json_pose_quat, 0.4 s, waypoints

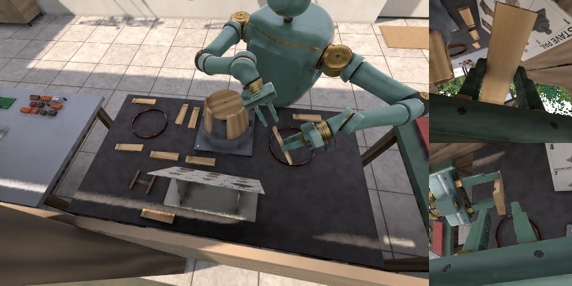R 498 189 351, 14 70 -69, 63 -61 -49, 30. L 511 270 282, 63 -61 -49, 77 37 53, 40. Base. Camera 948 354 943, -37 -38 -85, -64 77 -6
{"right": {"position": [0.498, 0.189, 0.351], "rotation": [0.340, -0.876, -0.284, -0.192], "gripper": 0.030}, "left": {"position": [0.511, 0.270, 0.282], "rotation": [0.504, 0.562, 0.655, -0.031], "gripper": 0.040}, "base": [0.000, 0.000, 0.000]}

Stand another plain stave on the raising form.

{"right": {"position": [0.498, 0.188, 0.352], "rotation": [0.341, -0.876, -0.283, -0.192]}, "left": {"position": [0.511, 0.269, 0.282], "gripper": 0.029}, "base": [0.005, -0.058, 0.084]}
